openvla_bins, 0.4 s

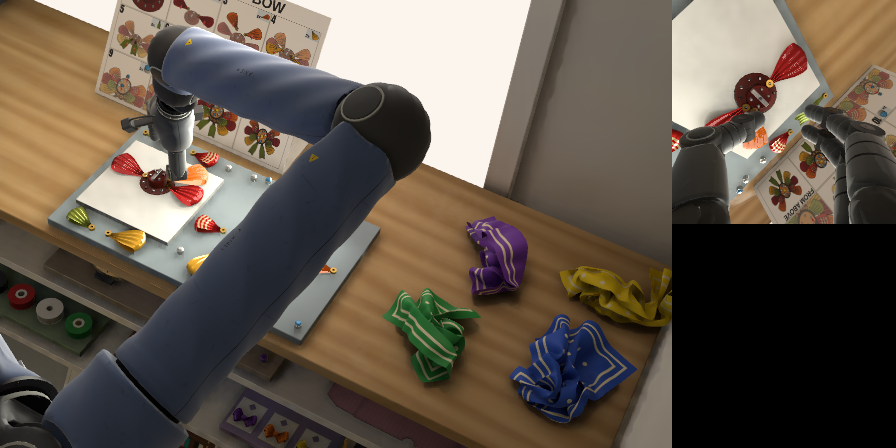R -295 -130 1920, -20 34 92, -25 -92 28, 50, tips 0 -37 176, 15 36 178, -15 35 178. Camera 1416, 8 -68 -73

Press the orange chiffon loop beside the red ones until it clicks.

128 129 129 128 128 128 83 128 128 128 128 128 128 128 128 128
